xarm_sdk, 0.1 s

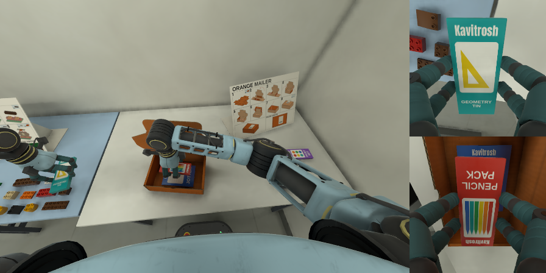R 363 101 128, 0 0 -100, 99 -14 0, 44, tips 19 -28 130, 19 32 131, -19 30 131, -19 -30 131. L 365 532 140, 0 0 -100, 24 -97 0, 50, tips 19 32 130, 19 -35 131, -19 -35 131, -19 32 131. Base. Head -4 54. Camera 126 -2 654, 59 -4 -81, -7 -100 0
right.set_servo_cartesian([362.7, 101.2, 128.1, -179.9, 0.0, 82.2])
right.set_gripper_position(332)
right.move_thumb(18.6, -28.1, 130.4)
right.move_index(18.6, 31.7, 131.1)
right.move_middle(-18.6, 30.3, 130.7)
right.move_ring(-18.6, -29.6, 130.6)
left.set_servo_cartesian([365.1, 532.3, 140.3, 179.9, 0.1, 14.1])
left.set_gripper_position(383)
left.move_thumb(18.8, 31.8, 130.5)
left.move_index(18.6, -34.7, 130.9)
left.move_middle(-18.6, -34.6, 130.9)
left.move_ring(-18.6, 31.9, 130.7)
base.move(0.0, 0.0, 0.0)
head.move(-4.0, 53.7)

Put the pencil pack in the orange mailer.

right.set_servo_cartesian([365.9, 101.7, 121.7, -180.0, -0.2, 82.2])
right.set_gripper_position(219)
right.move_thumb(18.6, -14.9, 127.3)
right.move_index(18.6, 9.2, 125.8)
right.move_middle(-18.6, 8.8, 124.8)
right.move_ring(-18.6, -10.5, 125.6)
left.set_servo_cartesian([365.1, 532.7, 140.3, 179.9, 0.1, 14.1])
left.set_gripper_position(267)
left.move_thumb(18.8, 19.7, 128.4)
left.move_index(18.6, -13.6, 126.9)
left.move_middle(-18.6, -14.5, 126.8)
left.move_ring(-18.6, 11.9, 125.7)
base.move(0.2, -0.1, 0.0)
